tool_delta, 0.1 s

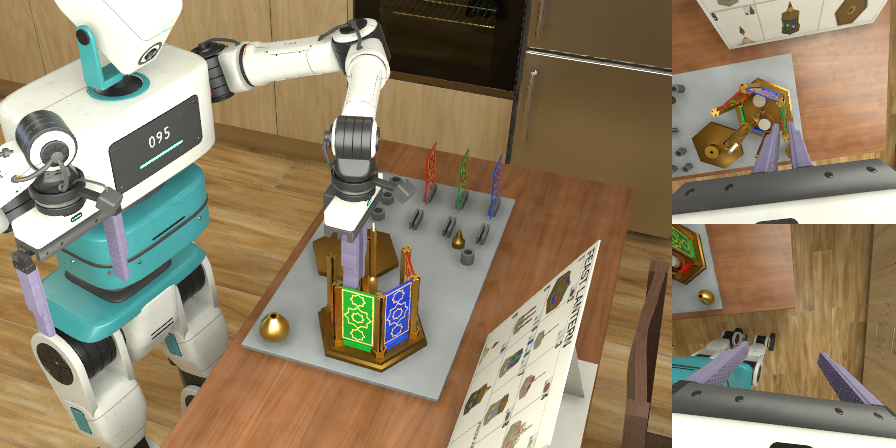R -360 830 917, 0 100 0, -57 0 -82, 128. L 21 927 1077, 0 100 0, -38 0 -92, 16. Base. Camera 1997, -1 61 79, 100 1 0

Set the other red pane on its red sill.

R500500500 L480490492500500500500 B500500500
